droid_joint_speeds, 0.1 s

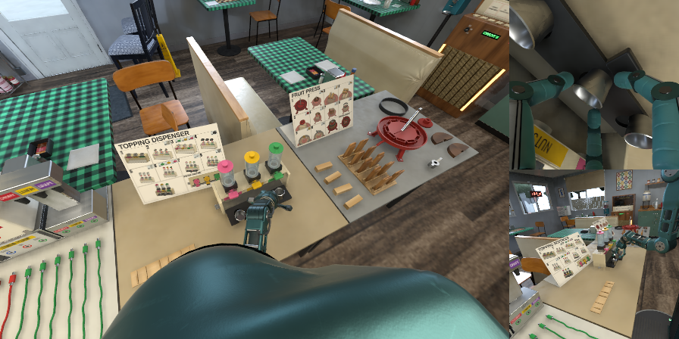R joints 32 -5 102 -20 -46 -130, 419 -216 48, 38 -3 -92, -35 92 -18, 56, tips 0 -37 152, 31 18 153, -32 18 152. Torso joints 763. Base. Head -25 55. Camera 95 -31 847, 52 -24 -82, -42 -91 0

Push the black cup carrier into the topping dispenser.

[-0.04, 0.02, 0.13, -0.06, -0.25, 0.04, 0.57, 0.000, 0.000, 0.000, 0.000, 0.000, 0.000, 0.011, -0.005, -0.005, 0.000, 0.000, 0.000, 0.00, 0.00, 0.00]
